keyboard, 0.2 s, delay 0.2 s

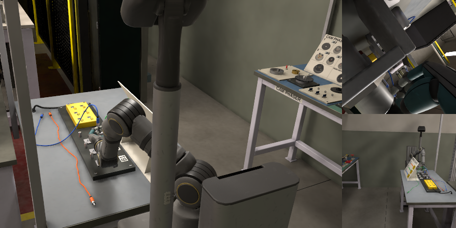R -241 703 1287, 26 -9 96, -96 6 27, 3, tips 11 31 104, 18 48 105, 3 46 106. Base. Camera 1702, 2 43 90, 100 -5 0

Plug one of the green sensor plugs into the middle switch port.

> a1 f1 x3 thumb 0 -6 4 index 0 4 2 middle 0 1 1
